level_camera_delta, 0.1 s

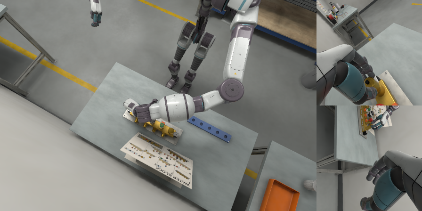R -421 950 901, -47 87 -17, 35 1 -94, 48, tips 22 24 153, 30 92 155, 6 92 154. L -140 1088 311, 0 100 0, 83 0 -56, 24, tips 23 -35 153, 34 -79 155, 9 -80 155. Camera 1219, 2 95 30, 100 -2 0

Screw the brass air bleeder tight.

R499501500500500500500t500500500i500500500 L498499498500545500485t498477493i498510497m500512496
